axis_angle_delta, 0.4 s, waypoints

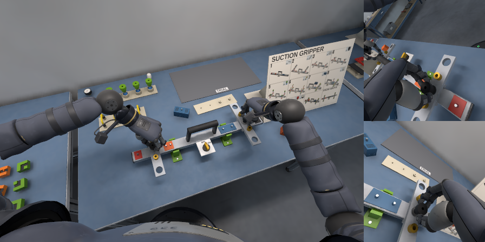R 538 -216 110, 5 1 -100, 96 29 5, 18, tips 14 29 124, 25 63 126, 6 61 125, -10 43 56, -22 41 51. L 378 142 111, 0 -1 -100, 18 98 -1, 19, tips 15 -30 124, 23 -64 125, 6 -64 124, -10 -42 56, -22 -42 51. Base. Head 6 57. Camera 120 6 689, 54 6 -84, 10 -99 0

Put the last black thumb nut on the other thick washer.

right position: -0.2 0.1 0.0; rotation: -0.01 0.00 -1.00 54.0; gripper: 0.3; thumb: 0.5 2.1 -0.7; index: -0.2 -1.2 -0.4; middle: 0.0 -0.9 -0.4; ring: 0.0 0.0 0.0; little: 0.1 0.0 0.0
left position: 0.0 0.0 0.0; rotation: 0.00 0.00 -1.00 51.6; gripper: 0.4; thumb: 0.2 -1.9 -0.6; index: -0.2 1.1 -0.3; middle: 0.0 0.9 -0.3; ring: 0.0 0.0 0.0; little: 0.0 0.0 0.0
base: 0.0 0.0 0.0
head: -0.1 0.0
